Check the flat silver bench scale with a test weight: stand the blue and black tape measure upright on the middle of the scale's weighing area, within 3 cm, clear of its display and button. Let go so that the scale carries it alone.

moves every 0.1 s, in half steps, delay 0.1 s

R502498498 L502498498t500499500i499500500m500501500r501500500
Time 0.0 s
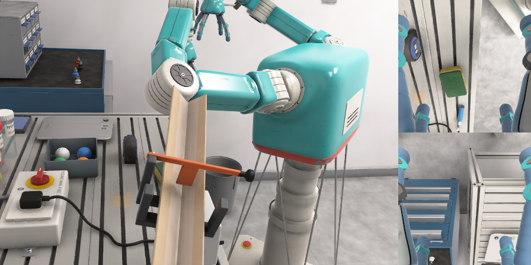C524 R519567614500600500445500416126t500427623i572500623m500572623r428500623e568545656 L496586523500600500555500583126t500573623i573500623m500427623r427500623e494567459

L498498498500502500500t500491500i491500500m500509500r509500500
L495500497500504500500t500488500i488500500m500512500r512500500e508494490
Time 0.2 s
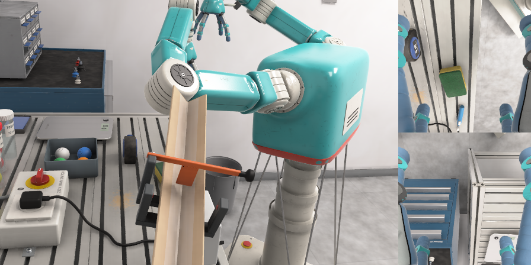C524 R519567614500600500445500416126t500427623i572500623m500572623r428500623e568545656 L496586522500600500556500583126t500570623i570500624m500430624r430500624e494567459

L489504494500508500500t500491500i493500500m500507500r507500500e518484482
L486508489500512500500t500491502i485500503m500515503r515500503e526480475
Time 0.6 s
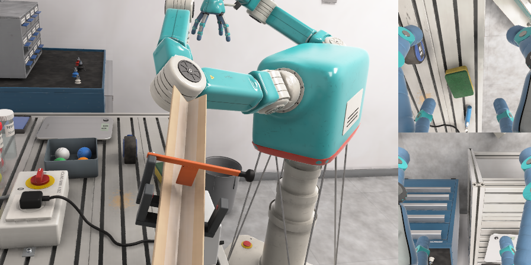C524 R519567614500600500445500416126t500427623i572500623m500572623r428500623e568545656 L493588521500600500562500579103t500559624i557500625m500443625r443500625e498564455

L469518481500524502500t500501499
L466520478500526502500t500489501i485500500m500515500r515500500
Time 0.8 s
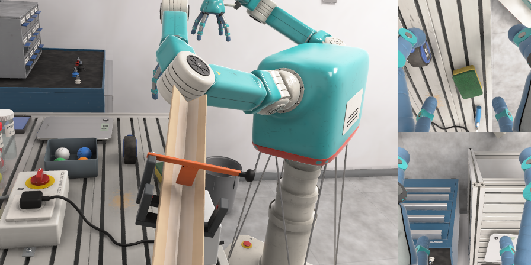C524 R519567614500600500445500416126t500427623i572500623m500572623r428500623e568545656 L489591518500600500570500572106t500561623i558500624m500442624r442500624e504559451

R500498500 L462524477500528500500t500474500i464500496m500536496r536500496
L460526477502530500500t500501499i504500499m500496499r496500499
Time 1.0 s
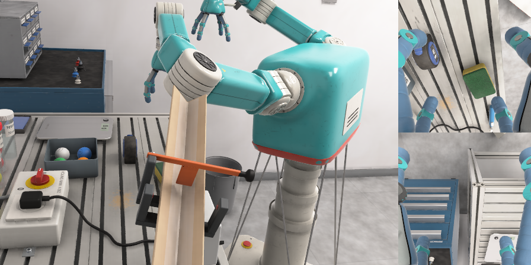C524 R519567614500600500445500416126t500427623i572500623m500572623r428500623e568545656 L485594516500600499577500564080t500550625i544500624m500456624r456500624e507557449

L460526477502530500500
L459524474500530500500
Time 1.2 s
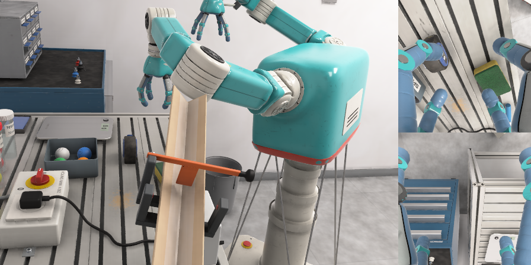C524 R519567614500600500445500416126t500427623i572500623m500572623r428500623e568545656 L480597513500600500583500555090t500554624i550500624m500450624r450500624e510553448

L458526476500530500500
L462526477500530502500
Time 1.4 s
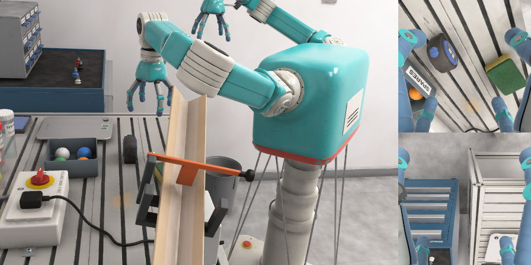C524 R518567614500600500445500416126t500427623i572500623m500572623r428500623e568545656 L475600511501600500589499545103t500559623i558500623m500442623r442500623e511552448

L465524480500528502500
L467520481500524500500
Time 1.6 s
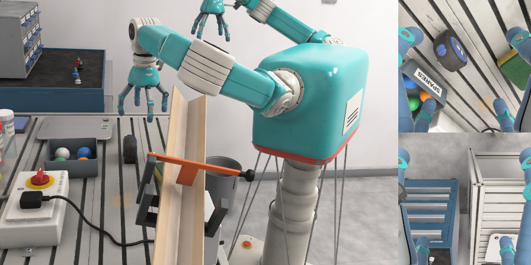C524 R519567614500600500445500416126t500427623i572500623m500572623r428500623e568545656 L471603509500600500594500535105t500559623i559500623m500441623r441500623e511552448

L471518483500520500500
L476514487500518500500
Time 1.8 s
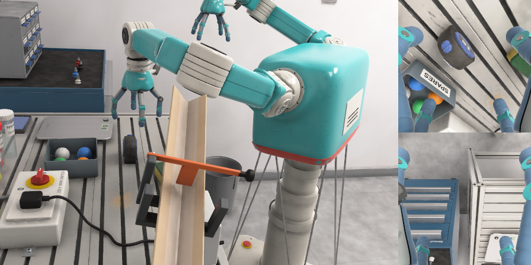C524 R518567614500600500445500416126t500427623i572500623m500572623r428500623e568545656 L468605507501600500596499528105t500559623i559500623m500441623r441500623e510554448

L484508490500514502500
L489504494500508502500
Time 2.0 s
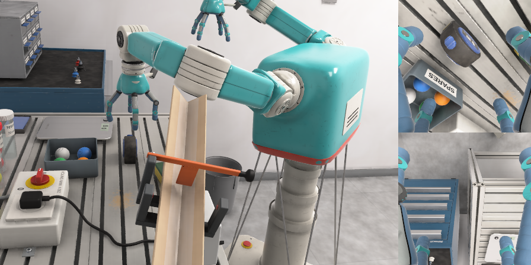C524 R518567614500600500445500416126t500427623i572500623m500572623r428500623e568545656 L466606506501600500597499523105t500559623i559500623m500441623r441500623e510554448

L493502494500504500500
L498500498
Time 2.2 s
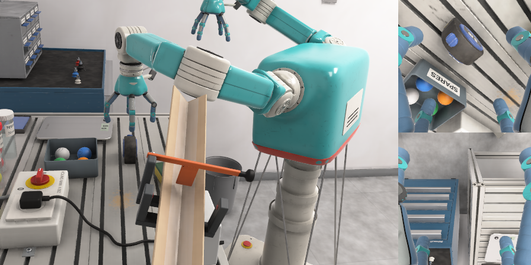C524 R519567614500600500445500416126t500427623i572500623m500572623r428500623e568545656 L465607505500600500598500521105t500559623i559500623m500441623r441500623e509555448

hold
hold
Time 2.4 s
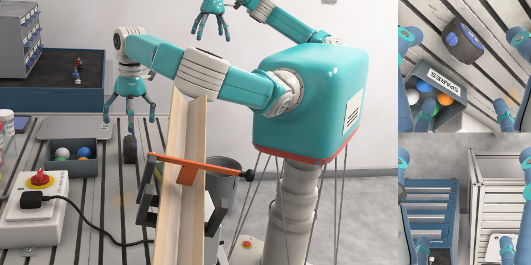C524 R518567614500600500445500416126t500427623i572500623m500572623r428500623e568545656 L465607505500600500598500520105t500559623i559500623m500441623r441500623e509555448

hold
hold
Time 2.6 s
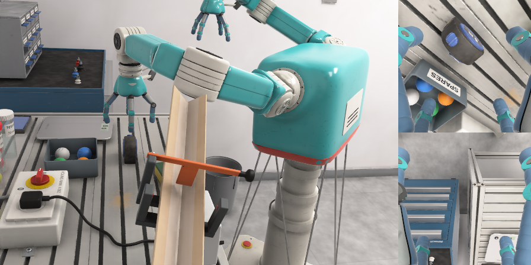C524 R518567614500600500445500416126t500427623i572500623m500572623r428500623e568545656 L465607505500600500598500520105t500559623i559500623m500441623r441500623e509555448

L502496500
L502494498
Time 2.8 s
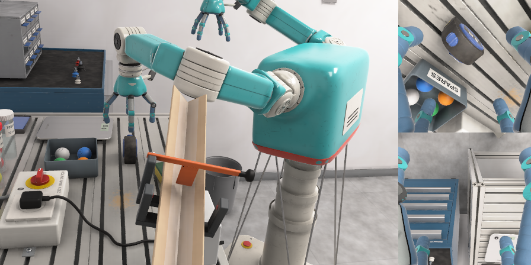C524 R518567614500600500445500416126t500427623i572500623m500572623r428500623e568545656 L465607505500600500598500521105t500559623i559500623m500441623r441500623e509555448

L502494498
hold
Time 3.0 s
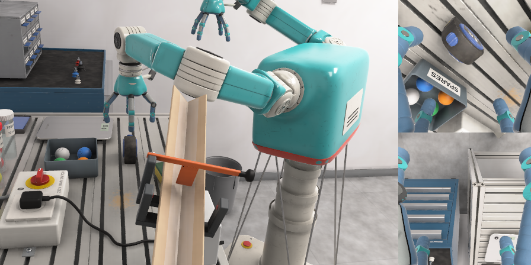C524 R519567614500600500445500416126t500427623i572500623m500572623r428500623e568545656 L465607505500600500598500521105t500559623i559500623m500441623r441500623e510555448

hold
hold
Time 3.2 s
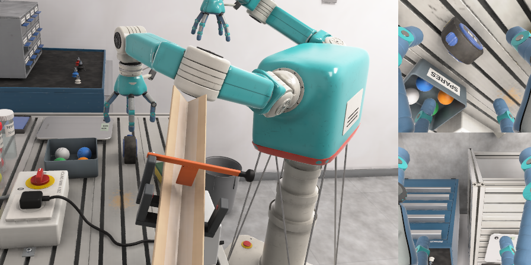C524 R518567614500600500445500416126t500427623i572500623m500572623r428500623e568545656 L465607505500600500598500521105t500559623i559500623m500441623r441500623e510555448

L502502500
L502508500
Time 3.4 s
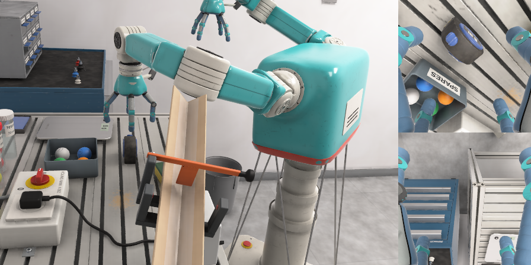C524 R519567614500600500445500416126t500427623i572500623m500572623r428500623e568545656 L465607505500600500598500521105t500559623i559500623m500441623r441500623e510555448

L502516500
L502522500
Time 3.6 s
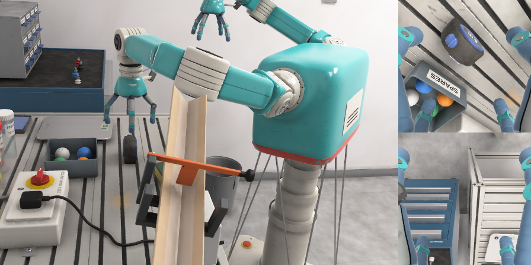C524 R518567614500600500445500416126t500427623i572500623m500572623r428500623e568545656 L465609505500600500598500520105t500559623i559500623m500441623r441500623e509555448

L500528500
L498532500
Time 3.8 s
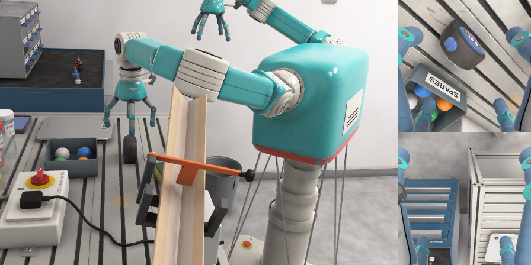C524 R519567614500600500445500416126t500427623i572500623m500572623r428500623e568545656 L465612505500600500598500521105t500559623i559500623m500441623r441500623e509556448

L500534502
L502536502
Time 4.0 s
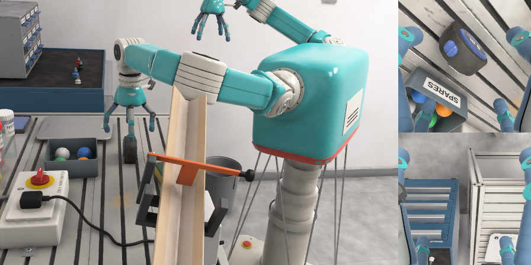C524 R518567614500600500445500416126t500427623i572500623m500572623r428500623e568545656 L465616506500600500598500521105t500559623i559500623m500441623r441500623e508558448

L502536500
L502536500
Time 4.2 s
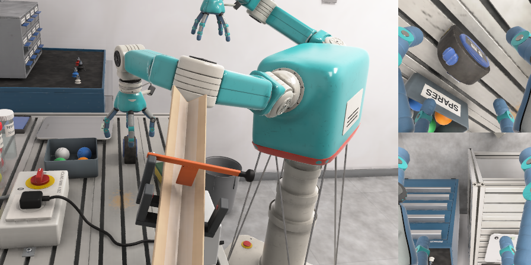C524 R518567614500600500445500416126t500427623i572500623m500572623r428500623e568545656 L465621506500600500598500520105t500559623i559500623m500441623r441500623e507560447

L500530500
L500526500
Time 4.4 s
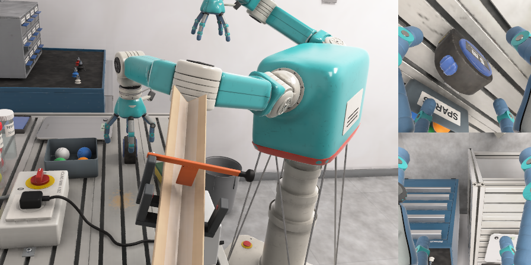C524 R518567614500600500445500416126t500427623i572500623m500572623r428500623e568545656 L465625506500600500598500520105t500559623i559500623m500441623r441500623e507562447

L502518500
L502510500
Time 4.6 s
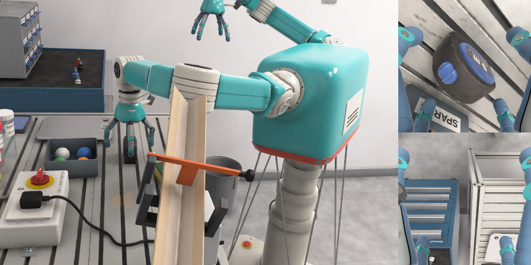C524 R518567614500600500445500416126t500427623i572500623m500572623r428500623e568545656 L465627506500600500598500521105t500559623i559500623m500441623r441500623e506563447

hold
L500498498
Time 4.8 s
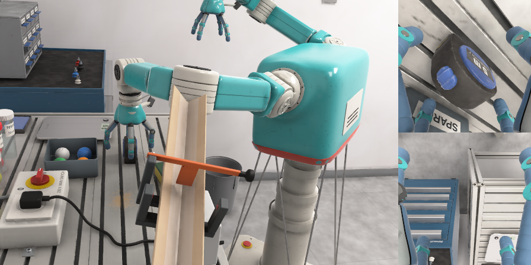C524 R518567614500600500445500416126t500427623i572500623m500572623r428500623e568545656 L465628506500600500598500521105t500559623i559500623m500441623r441500623e506564447

hold
hold
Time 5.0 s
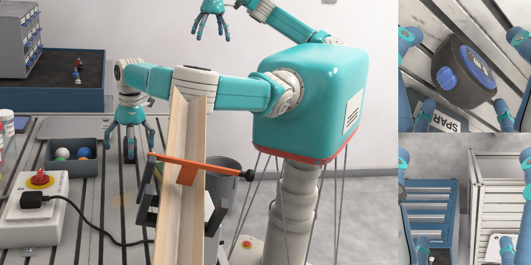C524 R518567614500600500445500416126t500427623i572500623m500572623r428500623e568545656 L465628506500600500598500521105t500559623i559500623m500441623r441500623e506564447

Lt500493500i496500500m500504500r504500500
Li495500500m500505500r505500500
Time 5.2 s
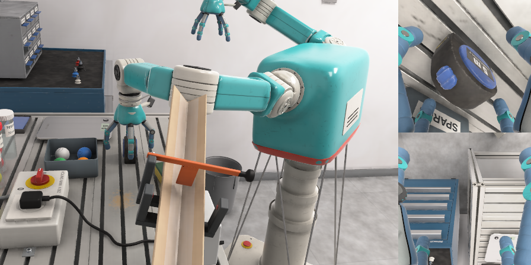C524 R518567614500600500445500416126t500427623i572500623m500572623r428500623e568545656 L465628506500600500598500521103t500558623i559500623m500441623r441500623e506564447

Li495500500m500505500r505500500
Li495500500m500505500r505500500
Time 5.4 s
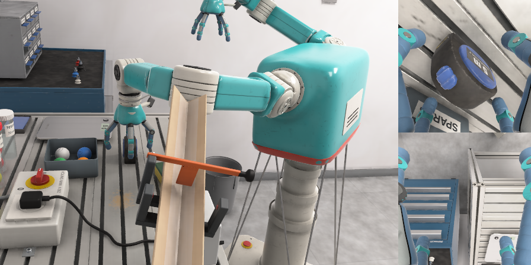C524 R518567614500600500445500416126t500427623i572500623m500572623r428500623e568545656 L465628506500600500598500521095t500553623i556500623m500444623r444500623e506564447

Li495500500m500505500r505500500
Li495500500m500505500r505500500
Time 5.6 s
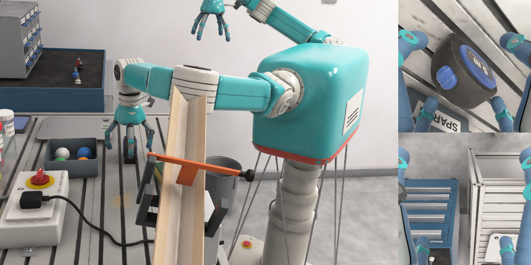C524 R518567614500600500445500416126t500427623i572500623m500572623r428500623e568545656 L465628506500600500598500521091t500552623i552500623m500448623r448500623e506563447

Lt500498500i495500500m500505500r505500500
Lt500497500i495500500m500505500r505500500
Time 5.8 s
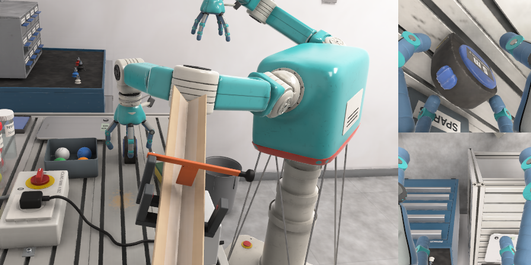C524 R518567614500600500445500416126t500427623i572500623m500572623r428500623e568545656 L465628506500600500598500521088t500552623i550500623m500450623r450500623e506563447

Lt500496500i495500500m500505500r505500500
Lt500497500i495500500m500505500r505500500
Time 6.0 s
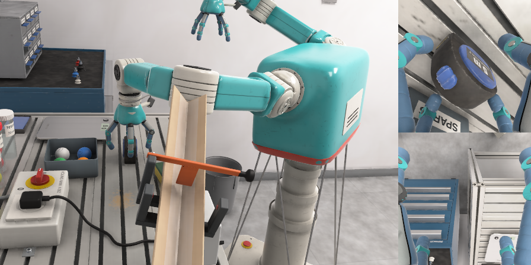C524 R518567614500600500445500416126t500427623i572500623m500572623r428500623e568545656 L465628506500600500598500521083t500550623i547500623m500453623r453500623e506563447

Lt500497500i495500500m500505500r505500500
Lt500496500i495500500m500505500r505500500
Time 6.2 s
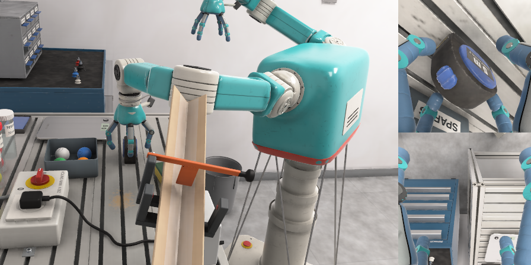C524 R518567614500600500445500416126t500427623i572500623m500572623r428500623e568545656 L465628506500600500598500521078t500548623i544500623m500456623r456500623e506563447

Lt500495500i495500500m500505500r505500500
Lt500495500i495500500m500505500r505500500
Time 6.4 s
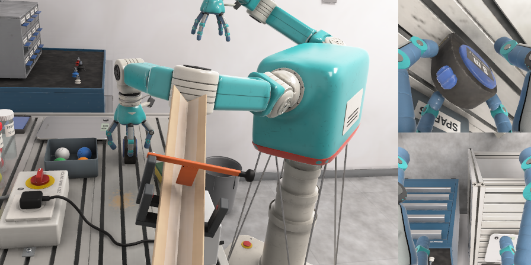C524 R518567614500600500445500416126t500427623i572500623m500572623r428500623e568545656 L465628506500600500598500521073t500545623i541500623m500459623r459500623e506563447

Lt500495500i495500500m500505500r505500500
Lt500495500i495500500m500505500r500500501
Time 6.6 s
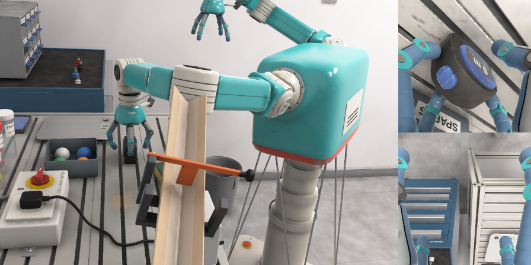C524 R518567614500600500445500416126t500427623i572500623m500572623r428500623e568545656 L465628506500600500598500521067t500542623i539500623m500461623r460500623e506563447

Lt500495500i501500500m500505500r499500500
Lt500495500i501500500m500505500
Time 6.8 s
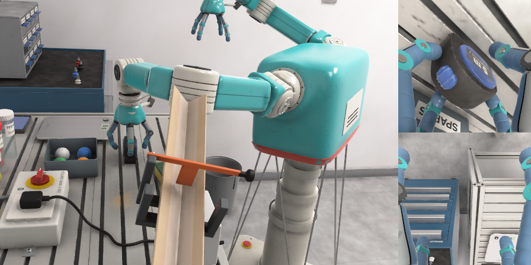C524 R518567614500600500445500416126t500427623i572500623m500572623r428500623e568545656 L465628506500600500598500521061t500539623i539500623m500464623r459500624e506563447

Lt500495500m500505500
Lt500495500m500505500
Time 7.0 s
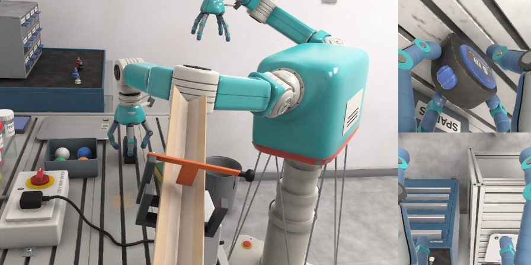C524 R518567614500600500445500416126t500427623i572500623m500572623r428500623e568545656 L465628506500600500598500521055t500536623i540500623m500467623r459500623e506563447

Lt500495500m500505500
Lt500495500m500505500
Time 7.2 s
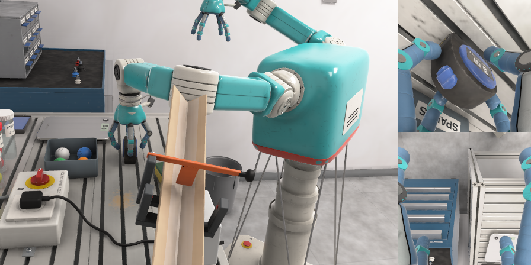C524 R518567614500600500445500416126t500427623i572500623m500572623r428500623e568545656 L465628506500600500598500521049t500533623i540500623m500470623r459500623e506563447

Lt500496500m500505500
Lt500496500m500505500
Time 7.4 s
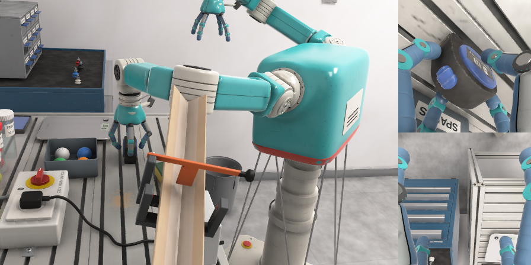C524 R518567614500600500445500416126t500427623i572500623m500572623r428500623e568545656 L465628506500600500598500521043t500530623i540500623m500473623r459500623e506563447

Lt500496500m500505500
Lt500496500m500505500
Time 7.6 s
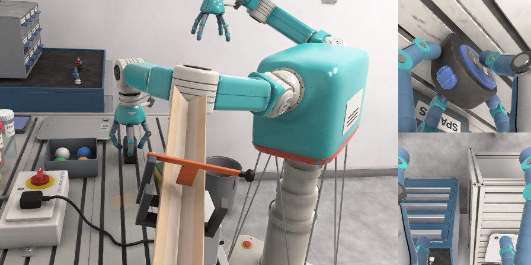C524 R518567614500600500445500416126t500427623i572500623m500572623r428500623e568545656 L465628506500600500598500521038t500527623i540500623m500476623r459500623e506563447

Lt500496500m500505500
Lt500496500m500505500
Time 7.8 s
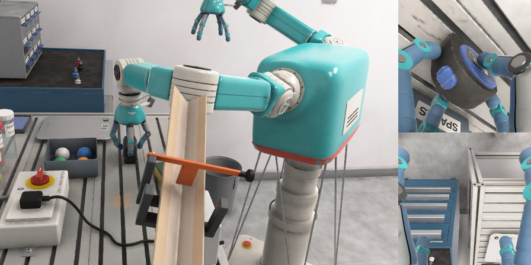C524 R518567614500600500445500416126t500427623i572500623m500572623r428500623e568545656 L465628506500600500598500521033t500525623i540500623m500478623r459500623e506563447

Lt500496500m500505500
Lt500496500m500500499
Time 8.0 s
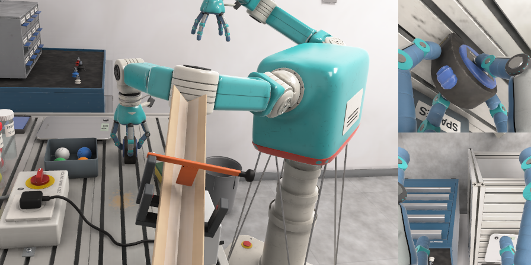C524 R518567614500600500445500416126t500427623i572500623m500572623r428500623e568545656 L465628506500600500598500521030t500523623i540500623m500480624r459500623e506563447

Lt500499500i498500500m500503499r502500500
Lt500493497i487500498m500514494r514500498
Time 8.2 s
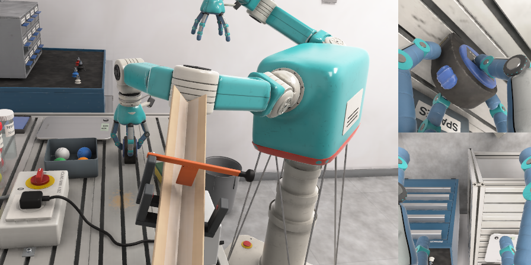C524 R519567614500600500445500416126t500427623i572500623m500572623r428500623e568545656 L465628506500600500598500521030t500522623i540500623m500479623r459500623e506563447

Lt500485492i475500492m500524487r525500493
Lt500481489i469500489m500530482r531500489
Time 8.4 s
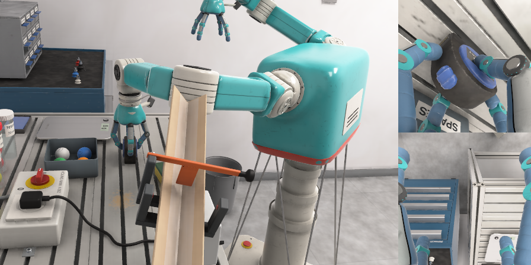C524 R518567614500600500445500416126t500427623i572500623m500572623r428500623e568545656 L465628506500600500598500521027t500521623i537500623m500481623r461500623e506563447

hold
Lm500528483
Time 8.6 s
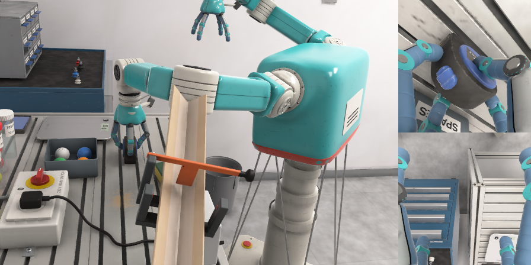C524 R518567614500600500445500416126t500427623i572500623m500572623r428500623e568545656 L465628506500600500598500521026t500521622i537500623m500481623r462500623e506564447

Lt500482491i471500490
L502498500500502500500
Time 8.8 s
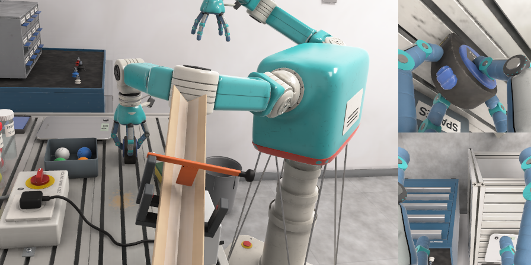C524 R518567614500600500445500417126t500427623i572500623m500572623r428500623e568545656 L465628506500600500598500520026t500521622i537500623m500481623r462500623e506563447

hold
hold
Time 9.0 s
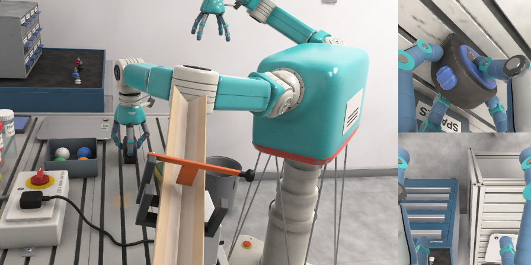C524 R519567614500600500445500416126t500427623i572500623m500572623r428500623e568545656 L465628506500600500598500520026t500521622i537500623m500481623r462500623e506564447

L500494500
L500490500
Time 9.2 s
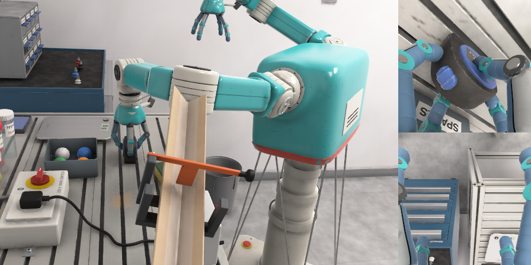C524 R518567614500600500445500416126t500427623i572500623m500572623r428500623e568545656 L465628506500600500598500520026t500521622i537500623m500481623r462500623e506564447

L502484500
L502476498
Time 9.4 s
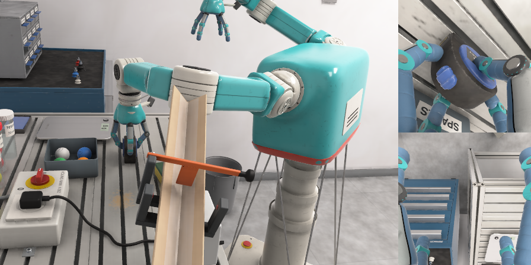C524 R518567614500600500445500416126t500427623i572500623m500572623r428500623e568545656 L465627506501600500598500520026t500521622i537500623m500481623r462500623e506563447

L500470498
L500464500
